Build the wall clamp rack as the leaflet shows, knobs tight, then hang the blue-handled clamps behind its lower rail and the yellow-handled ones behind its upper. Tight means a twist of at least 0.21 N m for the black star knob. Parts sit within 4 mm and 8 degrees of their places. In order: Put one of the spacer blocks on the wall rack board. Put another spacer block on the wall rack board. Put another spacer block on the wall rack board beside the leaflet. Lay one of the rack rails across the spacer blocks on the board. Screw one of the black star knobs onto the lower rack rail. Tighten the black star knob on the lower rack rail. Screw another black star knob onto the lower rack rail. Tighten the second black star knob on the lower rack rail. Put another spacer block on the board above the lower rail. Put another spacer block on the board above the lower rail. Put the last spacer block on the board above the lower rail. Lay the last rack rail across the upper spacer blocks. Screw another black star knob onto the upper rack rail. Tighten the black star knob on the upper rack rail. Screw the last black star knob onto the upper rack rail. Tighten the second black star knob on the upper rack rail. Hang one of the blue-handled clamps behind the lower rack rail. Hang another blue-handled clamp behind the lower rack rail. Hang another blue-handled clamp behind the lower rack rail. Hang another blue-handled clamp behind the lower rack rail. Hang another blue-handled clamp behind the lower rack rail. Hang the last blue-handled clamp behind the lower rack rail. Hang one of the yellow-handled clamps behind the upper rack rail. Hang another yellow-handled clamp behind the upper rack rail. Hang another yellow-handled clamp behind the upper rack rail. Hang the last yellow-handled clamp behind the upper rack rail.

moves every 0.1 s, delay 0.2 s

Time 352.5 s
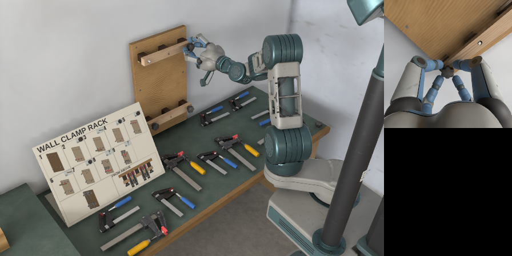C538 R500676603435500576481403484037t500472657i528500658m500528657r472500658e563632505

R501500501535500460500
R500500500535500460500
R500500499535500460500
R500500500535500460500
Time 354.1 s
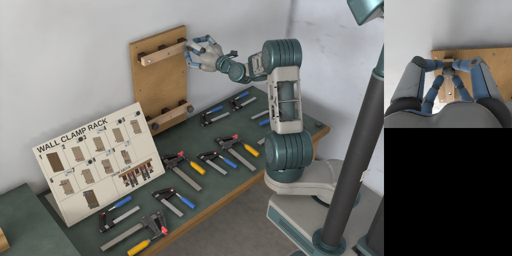C538 R500676603435500576444567452032t500475658i525500658m500526658r475500658e562634503

Rt500506500m500494500r506500500
Rt500501499i497500499m500498499r503500499
Rt500505497i489500496m500491496r509500496
Rt500508495i484500493m500486492r514500492
Rm500486493
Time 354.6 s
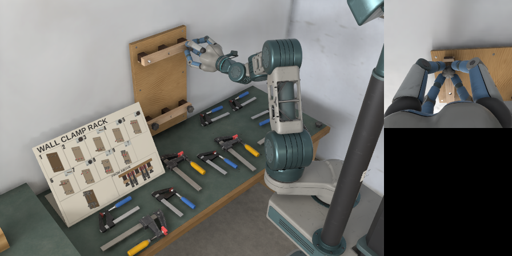C538 R500676603435500576444567452027t500478658i524500658m500524659r478500659e562634503

Rt500508496r514500493
R500500501i485500493
Rm500486493
Rt500508496r515500493
R499500501i484500493
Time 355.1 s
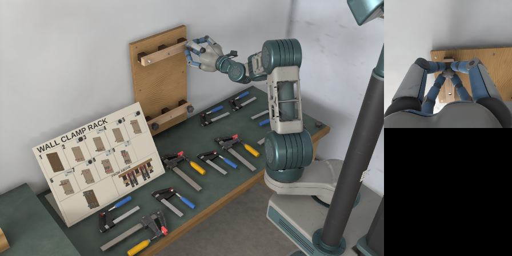C538 R500676603435500576444567452024t500479657i522500658m500522657r479500658e562634503

Rt500509496m500485493
Ri483500492m500484493r516500492
R500500500499500501500t500510496i481500491m500482492r518500491
R500500500493500508500t500511495m500482491
R500500501486500516500
R499500501478500526500
R499500501471500533500
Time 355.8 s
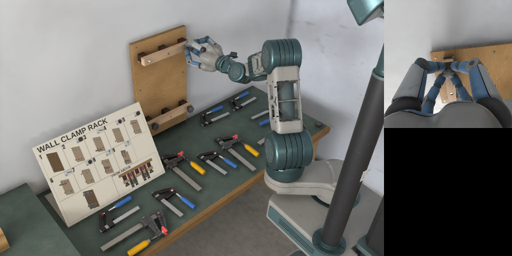C538 R500676603435500576437555446024t500479657i522500657m500522657r479500657e562634504

R500500500468500536500
R500500500467500537500
R499500501467500538500
R499500501468500537500
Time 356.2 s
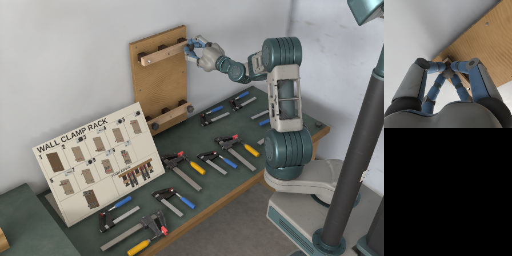C538 R500677603435500576424490435024t500479657i522500657m500522657r479500657e562633504

R499499500468500537500
R499499500467500537500
R499499500467500537500
R499499500468500537500
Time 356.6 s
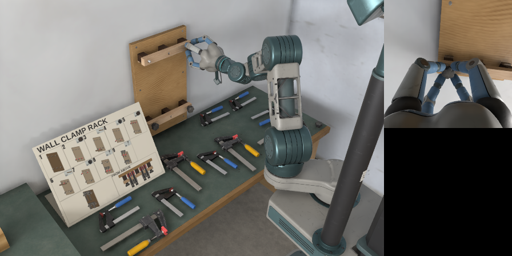C538 R500677603435500576449426457024t500479657i522500657m500522657r479500657e562632505

R499499500468500538500
R499499500468500538500
R499499500468500537500
R499499500468500537500
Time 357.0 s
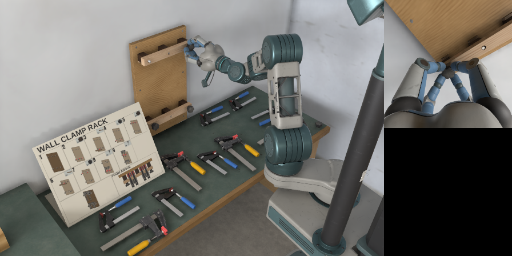C538 R500677603435500576500400500024t500479657i522500657m500522657r479500657e563631506

R499498500468500538500
R500498500468500538500
R500498500468499538500
R500498501468499537500
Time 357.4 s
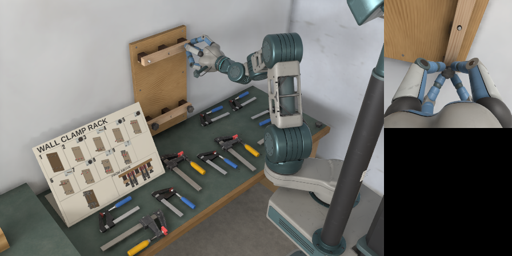C538 R500677603435500576556432548024t500479657i522500657m500522657r479500658e563631506

R500498501468500537500
R500498500468500537500t500510496r519500490
R500499500468500538500
R500499501467500538500
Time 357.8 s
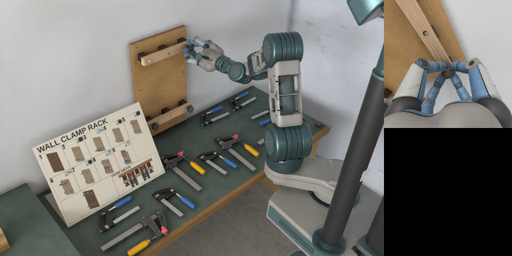C538 R499677603435500576575489565024t500479657i521500657m500522657r479500658e563631507

R500499500467500537500
R500499500468500537500
R500499501468500537500
R500499501469500536500
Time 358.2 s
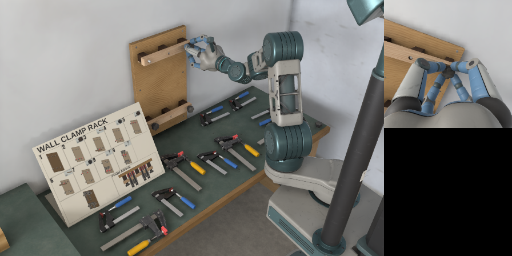C538 R499677603435500576561559553024t500479657i522500657m500522657r479500658e563630508

R500499500474501530500
R500499500481501521500
R500499500490500511500
hold
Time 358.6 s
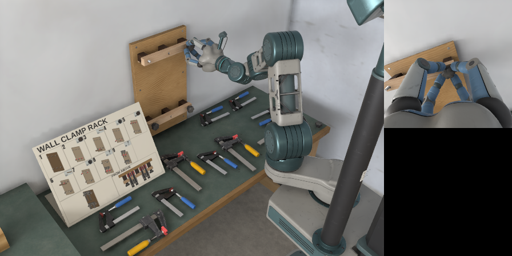C538 R499676603435500576527593523024t500479657i522500657m500522657r479500657e563630507

R501499500500500501500
hold
hold
Rt500508497i486500493m500487494r515500493
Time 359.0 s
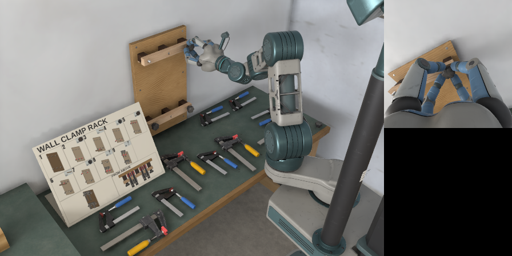C538 R500676603435500576524595520024t500479657i522500657m500522657r479500657e563630508

R501499499501500499500t500503499i495500498m500495498r505500498
R501499498507500492500t500499500i501500500m500501500r499500500
R501499499515500483500t500497500i503500500m500503500r497500500
R500499499525500472500t500495500i505500500m500504500r495500500
R500500500532500463500t500494500i506500499m500505499r494500499
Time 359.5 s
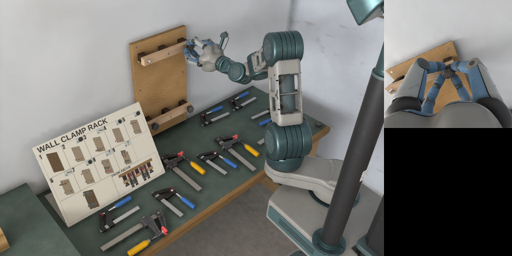C538 R500676603435500576535589530028t500478657i523500658m500525658r477500658e564630507

R500501500534500460500i504500500m500504499
R500501499535500459500m500502500
R500501500536500459500m500500501r499500500
R500500500535500459500m500499500
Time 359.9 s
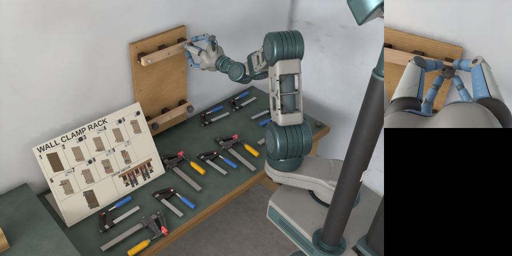C538 R500676602435500576574523563038t500472657i528500657m500530657r471500657e564630507

R500500500535500459500m500499500e499502497
R500499500535500459500
R500500500535500459500
R501500501536500459500
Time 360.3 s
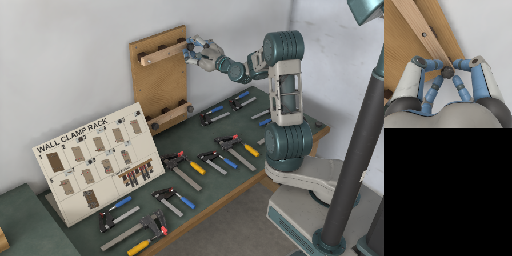C538 R499676602435500576568455558038t500472657i529500658m500529657r471500657e563630507

R501500500536499459500
R500500500535500460500
R500500500535500460500
R500500500535500459500
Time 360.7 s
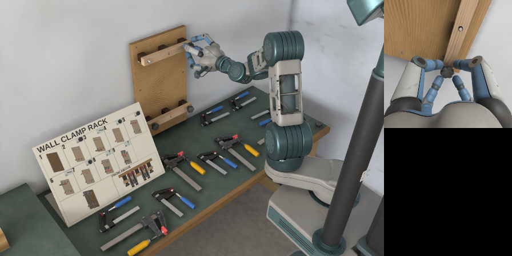C538 R500676603435500576522404519038t500472657i529500658m500529657r471500657e564630507

R500500500535500459500
R500500500534500461500e499502498
R500500500528500468500
R500500499521500476500
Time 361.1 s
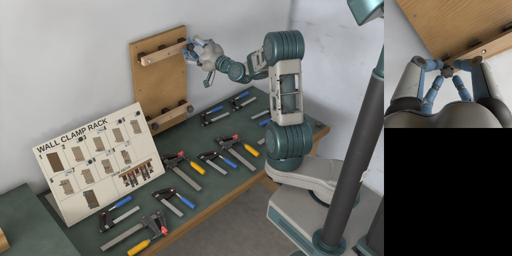C538 R500676603435500576464412470038t500472657i529500658m500529657r471500657e564630507

R500500500511500487500
hold
hold
R500500500500500500500
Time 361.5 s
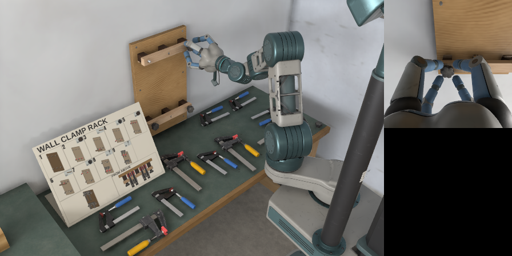C538 R500676603435500576446429454038t500472657i529500658m500529657r471500657e564630507

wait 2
Rt500504500i495500500m500495500r505500500
hold
Rt500504500i495500500m500495500
Rt500499500i495500500m500495500r505500500
R500499499i495500500m500495500r505500500
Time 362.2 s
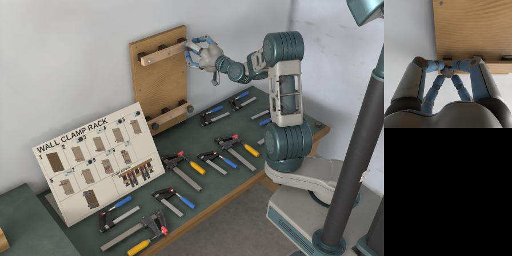C538 R500677603435500576446430454030t500475657i524500658m500524657r475500657e563630507

Ri499500500m500495500r499500500
R500500500t500503499i495500498m500497498r504500498
R500500501t500508497i488500494m500490495r511500495
R500500501t500512495i482500491m500484491r518500492
Rt500512495i481500490m500483491r519500491
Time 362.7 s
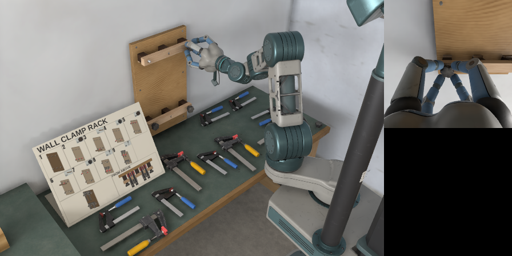C538 R499676602435500576446430454028t500474657i523500658m500521658r476500658e563630507

R500500501i482500491r518500491
hold
hold
R499500501
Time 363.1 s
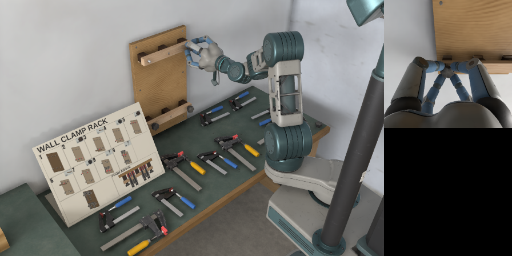C538 R499676603435500576446429454025t500476656i521500657m500520656r478500657e563630507

hold
R500500500
R500500501499500501500
R500500501496500505500
R500500501491500510500
R500500501486500517500
R500500500481500522500
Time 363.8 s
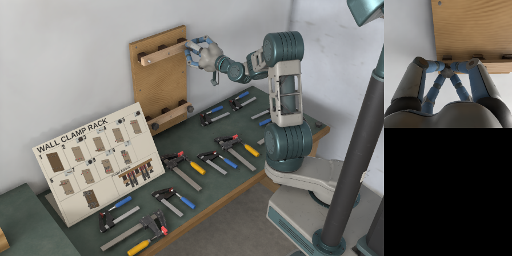C538 R499676603435500576450425457024t500476656i521500657m500520656r478500657e563630507

R499500501479500524500
R499500500479500524500
R499500500479500524500
R499500500479500524500
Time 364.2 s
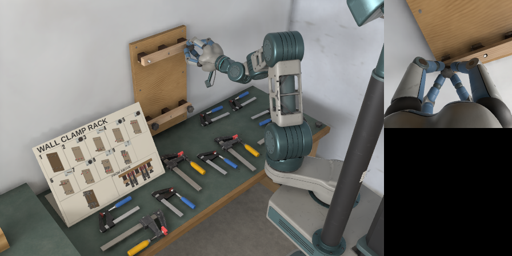C538 R499676603435500576482403485024t500477656i521500657m500520656r478500657e563630507

R499500500479500525500
R499500500479499525500
R499500500479499525500
R499500500479500523500i483501491r518501491
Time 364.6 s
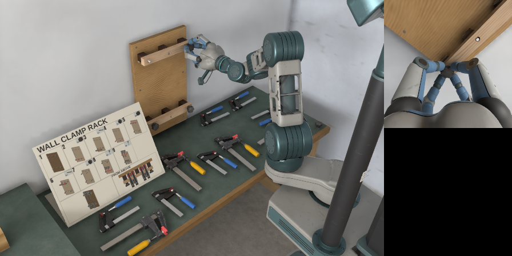C538 R499676603435500576513402511024t500477656i521500657m500520656r478500657e564630507

R500500500506500493500i483501492m500485493r518501491
Ri484502492r518501491
Ri484502492r518502491
Ri483502492m500484492r518502491
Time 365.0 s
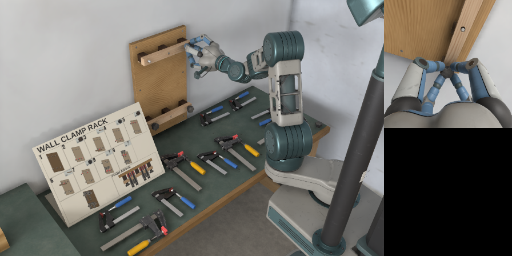C538 R499676603435500576522404518024t500477656i520500657m500520657r478500657e564630508

Ri483502492r518502491
R500500500500500500500i483502492r518502491
R500500500497500503500i483502492r518502491
R500500500495500506500i483502492r518502491
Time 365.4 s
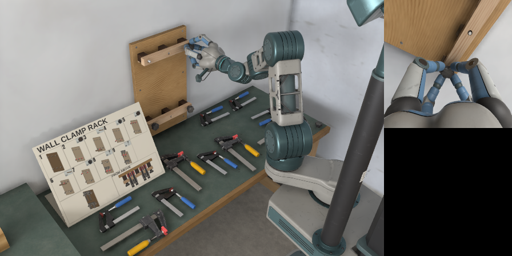C538 R499676603435500576521404518024t500477656i521500657m500520657r478500657e564630508

R500500500494500506500i483502492r518502491
R500500500494500506500i483502492r518502491
R500500500495500506500i483503492r518503491
R500500500496500505500i484503492r518503491
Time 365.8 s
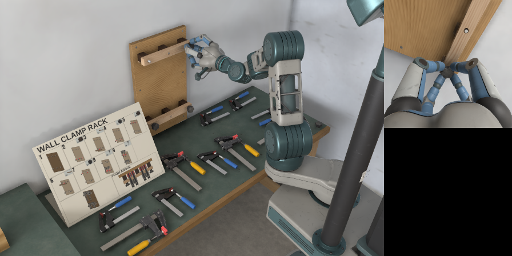C538 R499676603435500576530408526024t500477656i520500657m500520657r478500657e564630507

Ri484503492r518503491
Ri484503492r518503491
Ri484503492r518503491
Ri484503492r518503491
Ri484503492r518503491
Ri484503492r518503491
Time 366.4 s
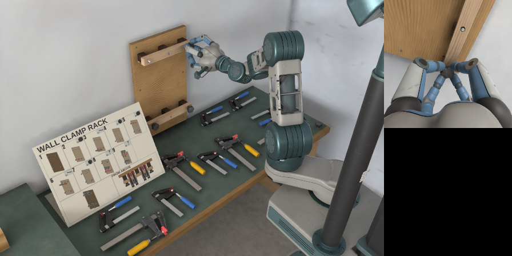C538 R500676603435500576533410528023t500477656i520500657m500520657r478500657e564630508

R500500500499500501500i484503492r518503491
R500500500498500503500i484503492r518503491
R500500500498500503500t500509496i483503492r518503491
R500500500498500502500i484503492r518503491
Ri484503492r518503491
Ri484503492r518503491
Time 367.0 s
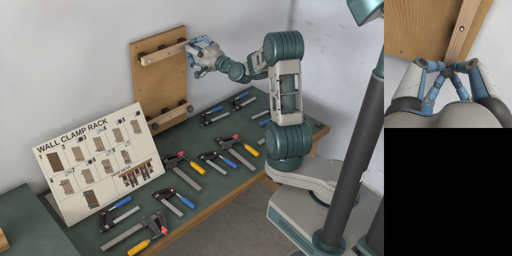C538 R500676603435500576535411530023t500477656i520500657m500520657r478500657e564630508

Ri484504492r518503491
Ri484504492r518504491
Ri484504492r518504491
Rt500506498i490502496m500490496r511502495
Rt500501499i498500499m500498499r502500499
Rt500498500i502500500m500502500r498500500
Rt500496500i504500500m500504500r496500500
Rt500492500i510500500m500510500r492500500
Rt500491501i511500500m500511500r491500500
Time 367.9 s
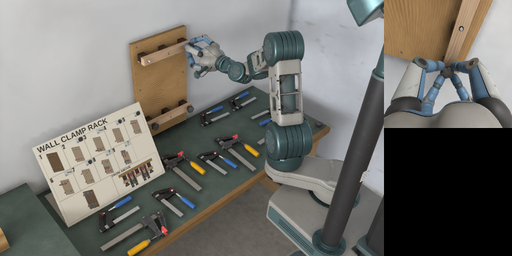C538 R499676603435500576536412530028t500475656i523500657m500522657r476500657e564630508

Rt500495501i508500500r493500500
Rm500504500r497500500
R501500499i501500500
R502500497
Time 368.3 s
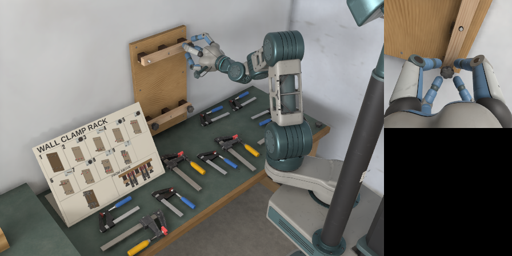C538 R499676603435500576536412530046t500467657i532500657m500532657r468500657e564630508

R505500494
R509499490
R510499489
R506500494
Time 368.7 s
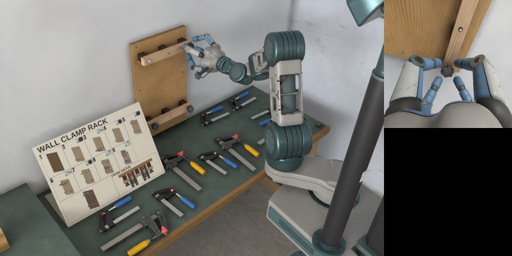C538 R501676600435500576536412530046t500468657i533500657m500532657r468500657e565629506

hold
hold
hold
R510500495500500497500
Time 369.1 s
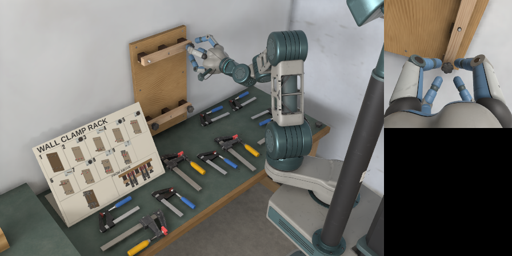C538 R503676599435500576536412530046t500468657i533500657m500532657r468500657e566629505

R521502491500500493500
R533504488499499488500
R540507489498498485500
R543509493498496483500
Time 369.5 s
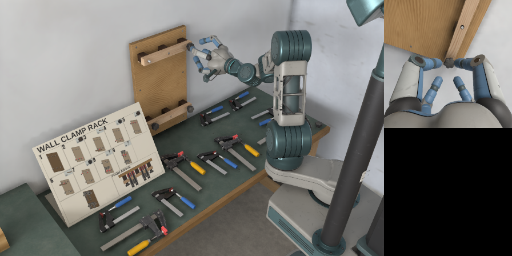C538 R511678595435507576527409531046t500468657i533500657m500532657r468500657e570626501

R543511497497495483500
R541513501496494482500
R540515503496494482500
R540516505496495482500
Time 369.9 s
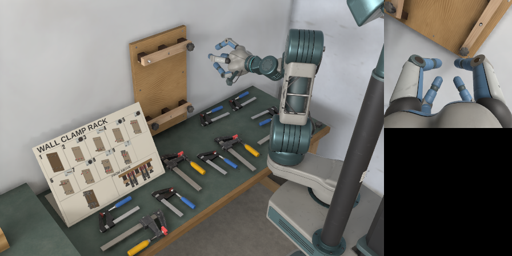C538 R531683593435529570498407536046t500468657i533500657m500532657r468500657e576623496

R540517507496495482500
R539518508496494482500
R538518509497494483500
R538519509497495483500
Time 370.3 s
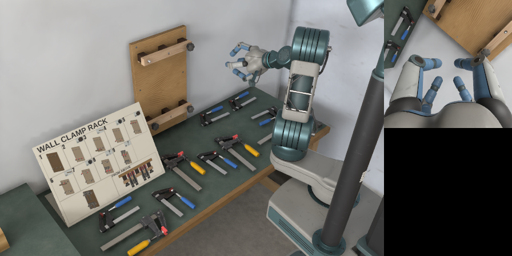C538 R546690595439546564475412540046t500468657i533500657m500532657r468500657e580623499

R538519508496495482500
R539519508496495482500
R540520508496495483500
R540521508496493484500
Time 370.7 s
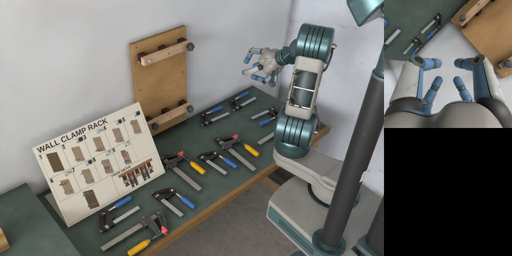C538 R565700599450566556447425541046t500468657i533500657m500532657r468500657e585624504

R540521508495490486500
R542521508494489487500
R543521508494489487500e518510527
R542521508494488487500
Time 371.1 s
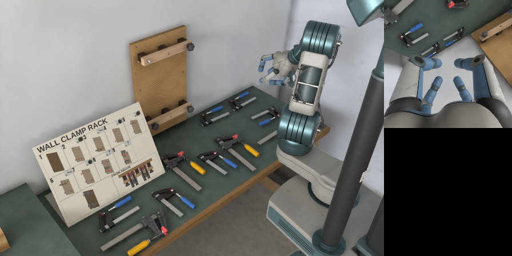C538 R581709601457578545430439538046t500468657i533500657m500532657r468500657e593625514

R542523507494488487500
R545524509494489487500
R545524509494489487500
R542524508494489487500
